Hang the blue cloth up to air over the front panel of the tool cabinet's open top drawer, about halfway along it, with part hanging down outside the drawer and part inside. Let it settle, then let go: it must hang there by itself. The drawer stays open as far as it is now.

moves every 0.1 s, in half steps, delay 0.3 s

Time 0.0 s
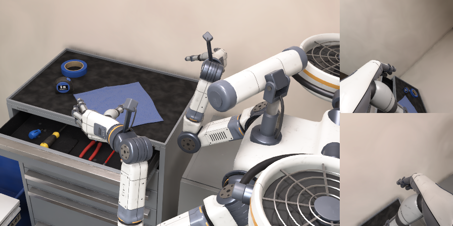C537 R541692596453539579587503550096t515488623i521606624m504606625r487607622l472604602e532741543 L464677497502520598600504497096t515512623i521394624m504394625r487393622l472396602e491733425

hold
Rm500498500
Ri498500500m500481499r500489501l500498501
Ri496500500m500456485r500458494l502476507
Ri495500500m502445462r502437467l506446496
Rm502459456r503449447l507439468
Ri498500500m502483469r502477457l505461455
Rm501496487l501489465
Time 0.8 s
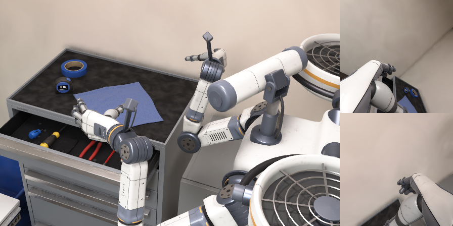C537 R541692596453539579587503550086t515488623i518605624m504572617r487577620l473589608e532741543 L464677498502520598600504497096t515512623i521394624m504394625r487393622l472396602e491733425

Rm500499494r500500496l500500486
Rt500501500i500499500m500500496r500501495l500501493
R486506502500496498500t500512501i500489501m500500497l501501496
R466516506498490496500t500514501i500488501e510516496 L500500498
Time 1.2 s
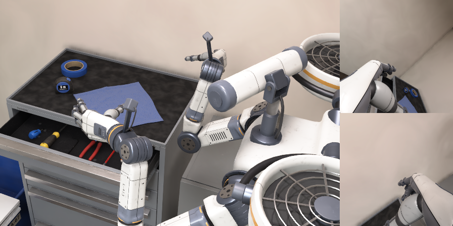C537 R541692596453539579587503550072t515488623i516605624m506544578r490539571l478538564e532741543 L464677497502520598600504497096t515512623i521394624m504394625r487393622l472396602e491733425

R444526509496482492500t500515501i500485501e516522496 L500500496
R426534513494476490500t500513500i500486500e520526494 L498500494
R416538513494472490500i500492500e520526494 L498500492
R412542513494470488500t500510500i500491500m500500499r500500499l500500499e516522490 L498500488
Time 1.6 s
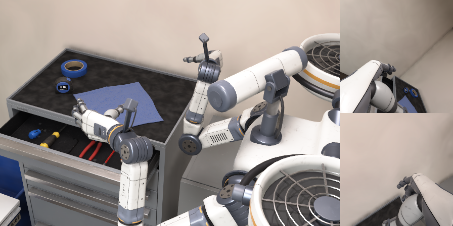C537 R536695596450540576584502554054t515500624i516594625m506544575r490540566l479539559e533742542 L464677497502520598600504497096t515512623i521394624m504394625r487393622l472396602e491733425

R412540513494470488500t500505500i500496500m500500499r501500500l500500501e514518492 L500500486
R412540515494472490500t500505500i500494500r500500499l500500501e518512510 L500500484
R414540515494472490500t501516498i501483498m500500498r500500498l500500498e514510514 L498500484
R412540515494470488500t500504500i500494500m500499500r499500500l500500499e504504504 L498500484
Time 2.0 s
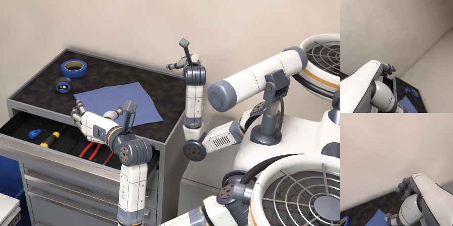C537 R517703599439548563571497571035t515512624i516581625m506544574r490540566l479539559e537748541 L464677495502520598600504497096t515512623i521394624m504394625r487393622l472396602e491733424

R410540515494470488500t499496500i499505500m500500501r500500501l501500500 L498500482
R412538513496472490500t499491501l500500501e504496516 L498500480
R410538515496472490500l500500501e513492544 L498500480
R412538517494470490500e517484560 L498502482
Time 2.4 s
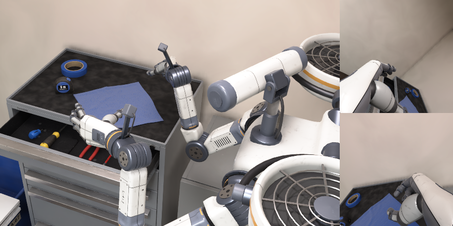C537 R497712601432556547554495584020t516522624i516570625m506543573r490540565l479539558e540750542 L464677491502520598600504497096t515512623i521394624m504394625r487393622l472396602e492733422

R410540517494470490500e517476562 L498500482
R414538515494472490500e505472546 L498500484
R412538515494472488500e488468526 L498500484
R410538515496470488500e476464514 L498500486
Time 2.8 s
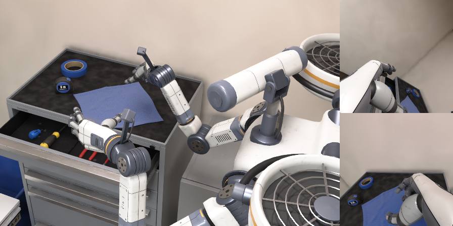C537 R478721604429564529534495594032t515514625i515579625m506544574r490540566l478539560e542748550 L463677487502520598600504497096t515512623i521394624m504394625r487393622l472396602e493734419

R408538517496470490500 L498500488
R408538517494470490500 L500502492
R420530513496476492500 L500500494
R440522509498482494500 L498500496
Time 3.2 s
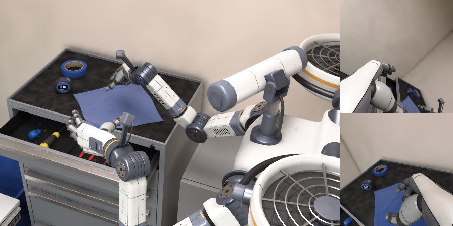C537 R458730607431571511513497599032t515514625i515579625m506544574r490540566l478539560e540741556 L463677484502520598600504497096t515512623i521394624m504394625r487393622l472396602e494734417

R464512506500488496500
R486502502 L500500498
hold
hold
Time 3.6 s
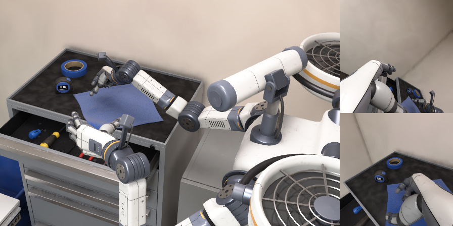C537 R443737608435576498497501600032t515514625i515579625m506544574r490540566l478539560e533729557 L463677483502520598600504497096t515512623i521394624m504394625r487393622l472396602e494734416

hold
R500504500 L500506502
R500516500e500516502 L500518502e498516500
R500534500e500534502 L500532500e496532502
R500548502e500546502 L500546500e500544500
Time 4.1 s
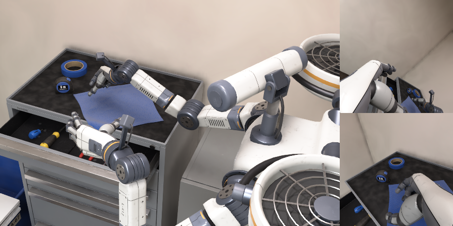C537 R442737608435576497496500600032t515514625i515579625m506544574r490540566l478539560e532728557 L463677482502520598600504497096t515512623i521394624m504394625r487393622l472396602e494734416

R500554502e502548500 L500554500e506552498
R500550500e502546500 L500550500e504550500
R500544500e500544500 L500542500e500542502
R500540500e500540500 L500540500e498540500
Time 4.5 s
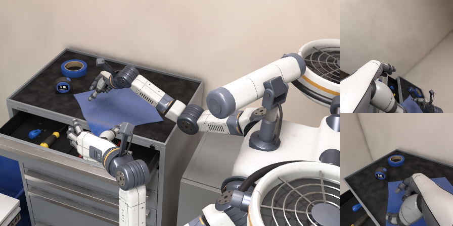C537 R442744609435576497496500600032t515514625i515579625m506544574r490540566l478539560e532734557 L463684483502520598600504497096t515512623i521394624m504394625r487393622l472396602e495741416

R500538500e500540500 L500542500e500540500
R500534500e498538500 L500536500e496536500
R500524500e498532500 L500524500e492524502
hold
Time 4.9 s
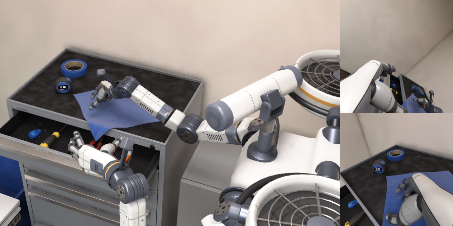C537 R442753609435576497496500600032t515514625i515579625m506544574r490540566l478539560e533744557 L463693483502520598600504497096t515512623i521394624m504394625r487393622l472396602e495751416

hold
hold
hold
L500502500
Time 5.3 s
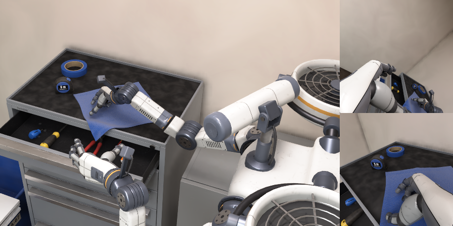C537 R442760609435576497496500600032t515514625i515579625m506544574r490540566l478539560e532750558 L463699483502520598600504497096t515512623i521394624m504394625r487393622l472396602e494757416

R500504500
R500506500
R500510500
R500512500
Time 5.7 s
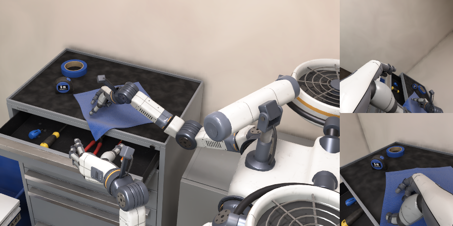C537 R442760609435576497496500600032t515514625i515579625m506544574r490540566l478539560e532750558 L463699483502520598600504497096t515512623i521394624m504394625r487393622l472396602e494757416

R500514500
R500512500
R500512500
R500510500
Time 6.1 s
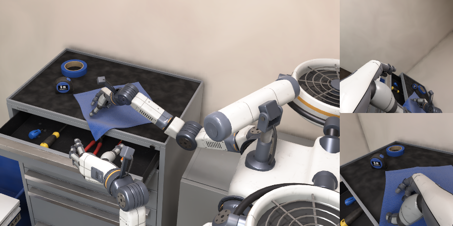C537 R442761609435576497496500600032t515514625i515579625m506544574r490540566l478539560e532751557 L463699483502520598600504497096t515512623i521394624m504394625r487393622l472396602e494757416

R500512500
R500512500
R500512500
R500514500
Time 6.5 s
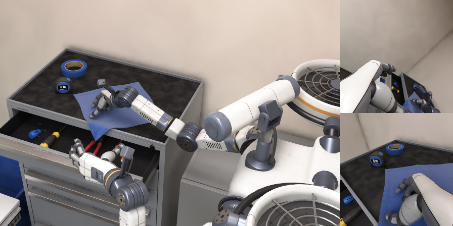C537 R442764609435576497496500600032t515514625i515579625m506544574r490540566l478539560e533752557 L463699483502520598600504497096t515512623i521394624m504394625r487393622l472396602e494757416

R500502500500500500500
R500500500
hold
Ri500500501
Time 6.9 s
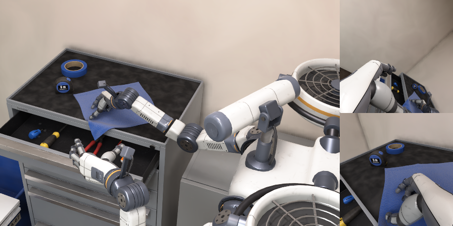C537 R442765609434575498496499600032t516514625i515579625m506544574r490540566l478539560e533753557 L463699483502520598600504497096t515512623i521394624m504394625r487393622l472396602e494757416

hold
Rt498500499
hold
R500504500
R500506500t499501500i500498499
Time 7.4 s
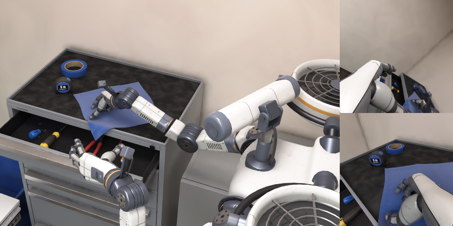C537 R442765609434575498496500600032t516514625i515579626m506544574r490540566l478539560e533753557 L463699483502520598600504497096t515512623i521394624m504394625r487393622l472396602e494757416

R500508500t500505500i500494499
R500508500498500498500
hold
R498508500t499504500i500496500
hold
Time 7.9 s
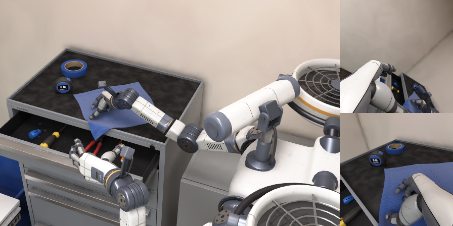C537 R442765608434575498496499600029t516516624i515576625m506544574r490540566l478539560e533753557 L463699483502520598600504497096t515512623i521394624m504394625r487393622l472396602e494757416

R500510500t499503500i500496500
Rt499503500i500496500
Rt498503500i499496500
Rt498504500i499496500
Ri499496500
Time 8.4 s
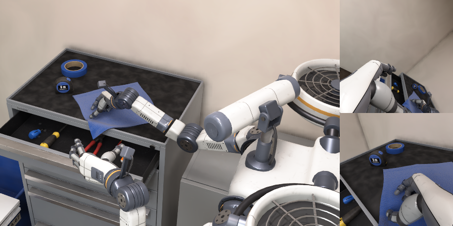C537 R442765609434575497496500600023t516520624i516572625m506544574r490540566l478539560e533753557 L463699483502520598600504497096t515512623i521394624m504394625r487393622l472396602e494757416

Rt499504500i500495500
Rt499504500i500495500
Rt499504500i500494500
Rt499504500i500494500
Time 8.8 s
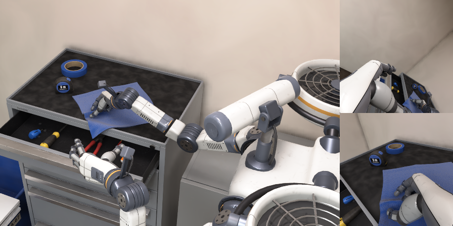C537 R442765609434575498496500600018t516523624i515569626m506544574r490540566l478539560e533753557 L463699483502520598600504497096t515512623i521394624m504394625r487393622l472396602e494757416

Rt499504500i500494500
Rt498504500i500493500
Rt498504500i500493500
Rt498504500i500493500
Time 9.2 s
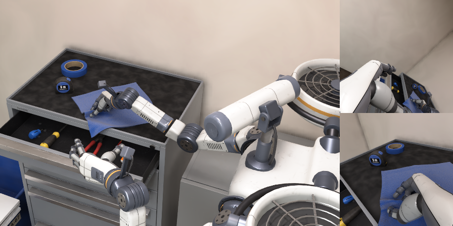C537 R442765609434575498496500600012t517527624i516564626m506544574r490540566l478539560e533753557 L463699483502520598600504497096t515512623i521394624m504394625r487393622l472396602e494757416

Rt498505500i500492499
Rt499505500i501492499
Rt498506499i501493498
Rt498506499i501494498
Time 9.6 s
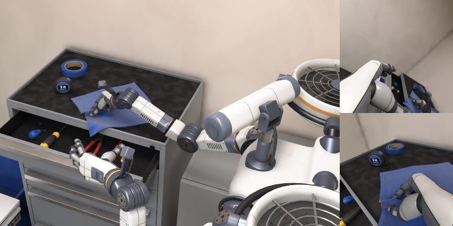C537 R442765609434575498496500600004t517531625i516556626m506544574r490540566l478539560e533753557 L463699482502520598600504497096t515512623i521394624m504394625r487393622l472396602e494757416

Rt498504499i500497499
Rt499517495i502485494m500500498r500500498l501500499
Rt501529489i505474487m500500497r500500497l501500497
Rt502535485i507468482m500500497
Rt502535484m500500497r500500497l501500497
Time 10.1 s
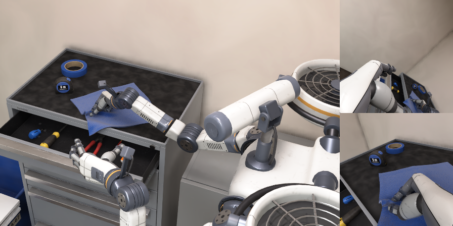C537 R442765609434575497496500600000t517533625i517551625m506544574r490540566l478539560e533753557 L463699483502520598600504497096t515512623i521394624m504394625r487393622l472396602e494757416

R498510500m500500497r500500497l501500497
Rm500500497
Rm500500497r500500497l500500498
Rm500500497l500500498
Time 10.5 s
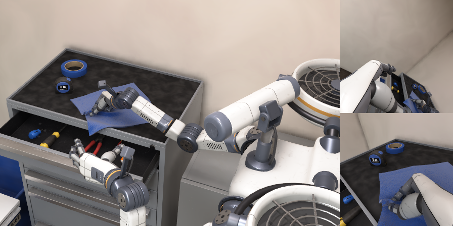C537 R442765609434575497496500600000t517534625i517550625m506544570r490540562l479539556e533753557 L463699482502520598600504497096t515512623i521394624m504394625r487393622l472396602e494757416

R498504498m500500497r500501497l500500498
R496488496m500500497l500501498
R490468490500500500500m500500497
R484446484502498504500m500501498r499501499
R478434474502494508500r499501499l500501499
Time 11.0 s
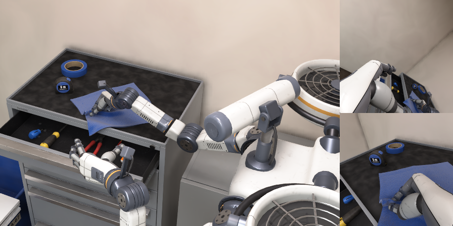C537 R442765608434575497496500600000t517535625i517551625m506544566r491540559l479539553e533753557 L463699483502520598600504497096t515512623i521394624m504394625r487393622l472396602e494757416

R470434464504490512500
R463434455506488518500r500501499l500501499
R457436447506484522500
R457442447506484524500r500501499
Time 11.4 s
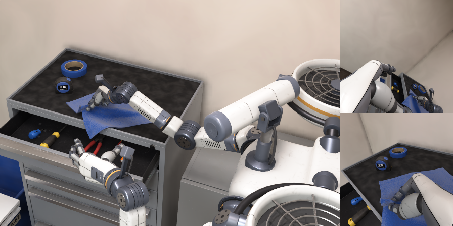C537 R439755605433574496494500600000t517535625i517551625m506545563r490541557l479541552e530748556 L463699483502520598600504497096t515512623i521394624m504394625r487393622l472396602e494757416

R467458460504488518500
R478472474502492512500
R490486488r500501500
R498498498500498502500
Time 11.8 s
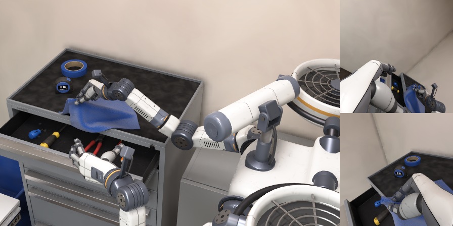C537 R431743595424565492485494599000t517534625i517551625m506545563r490542556l478541551e527746552 L463699483502520598600504497096t515512623i521394624m504394625r487393622l472396602e494757416

hold
hold
hold
R500500500
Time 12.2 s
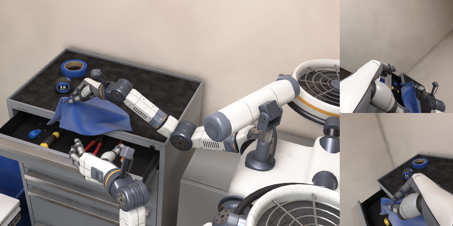C537 R427737590420559489480492598000t517534625i517550625m506545563r490543556l478542551e527746551 L463699483502520598600504497096t515512623i521394624m504394625r487393622l472396602e494757416

R500500496
R492496482502498502500e502500504
R485494462506494502500e500500502
R475494442508488502500e498504488
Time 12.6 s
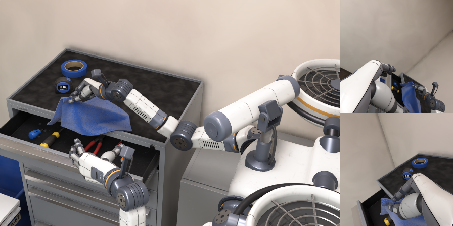C537 R427737590420559489480492598000t517534625i517550625m506545563r490543556l478542551e527746551 L463699483502520598600504497096t515512623i521394624m504394625r487393622l472396602e494757416

R469500426508486504500e488506476
R465504420508484504500e490506472
R465504420508484504500
R467504422508484504500
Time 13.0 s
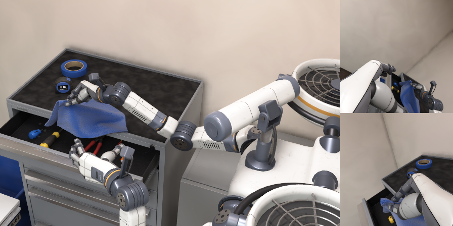C537 R424736583420558487476488596000t517534625i517550625m506545563r490543556l478542551e526746550 L463699483502520598600504497096t515512623i521394624m504394625r487393622l472396602e494757416

R467506424508486504500e492496484
R469516424510484504500e494498490
R475526432510484502500e498500494
R481542440510484500500e502504502
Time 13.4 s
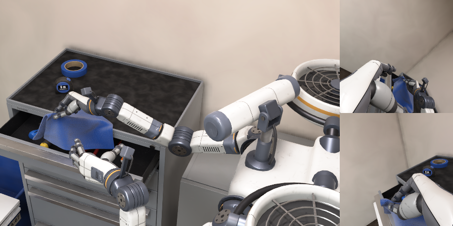C537 R416737565420557482466481592000t517534625i517550625m506545563r490543556l478542551e524747544 L463699483502520598600504497096t515512623i521394624m504394625r487393622l472396602e494757416

R485554452510484500500e504512500
R491564460510486498500e506520494
R493564462510486498500e506520494
R494564466508488496500e504514496
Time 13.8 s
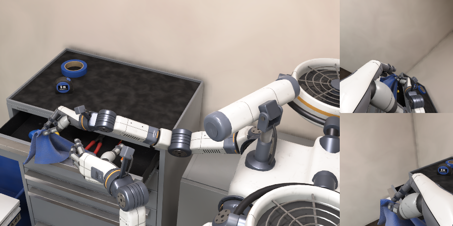C537 R411741551421557477457474586000t518534625i517550625m506545563r490543556l478542551e524747543 L463699483502520598600504497096t515512623i521394624m504394625r487393622l472396602e494757416

R498564474506492496500e504514496
R500562480504496496500e500508498
R500558484502498494500e500506494
R500544490502500494500e498502494
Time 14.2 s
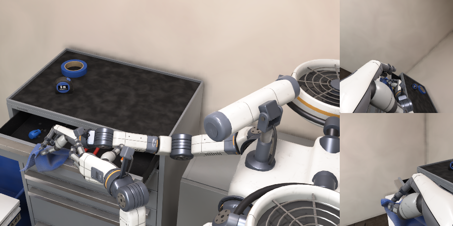C537 R409757541425560473447468579000t518534625i517550625m506545563r490543556l478542551e525750541 L463699483502520598600504497096t515512623i521394624m504394625r487393622l472396602e494757416

R502532492e498500498
R500516496
hold
hold
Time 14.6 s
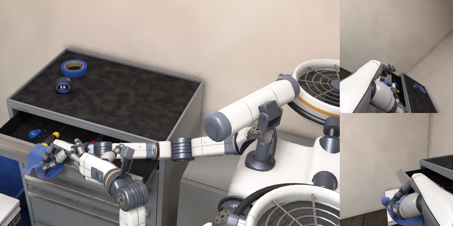C537 R409769537428564473444469577000t518534625i517550625m506545563r490543556l478542551e525752540 L463699483502520598600504497096t515512623i521394624m504394625r487393622l472396602e494757416

hold
hold
hold
hold
Rt501532486i506470483
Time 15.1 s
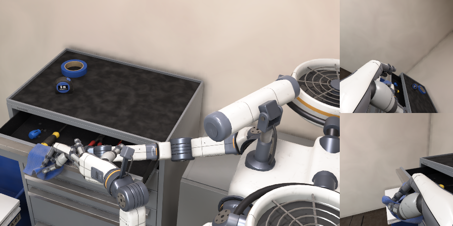C537 R409771537428564474444469577000t518534625i517550625m506545563r490543556l478542551e525752540 L463699483502520598600504497096t515512623i521394624m504394625r487393622l472396602e494757416

Rt499520492i503484492m500499504r500499502l501499502
Rt497502498i499507500m500498508r500499505l501498505
Rt497492499i498516500m500500507r500498509l501498508
Rt497490500i498516499m500500506r500498507
Rt498490501m500500505
Rt499496501i499504500r500500502
Rt500499500i500500501r500500501l500500501
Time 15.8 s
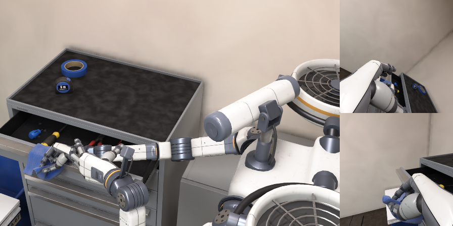C537 R409771537428564474444469577001t516535624i516557625m506543570r490542561l479539556e525752540 L463699483502520598600504497096t515512623i521394624m504394625r487393622l472396602e494757416

R504494498t500491500i500508501
R510476494500502500500t500490500i500509500
R516458488500504502500
R524440482498506504500
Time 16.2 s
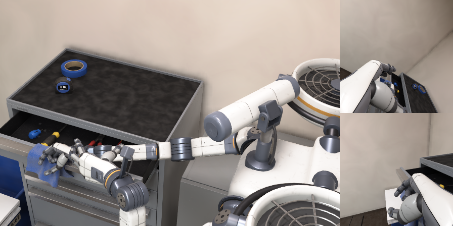C537 R409771537428564474444469577015t515526625i515569625m506543575r490541566l479539559e525752540 L463699483502520598600504497096t515512623i521394624m504394625r487393622l472396602e494757416

R532432480498508506500
R540432485498510506500e512506522
R548434485498510506500
R554440487498508506500
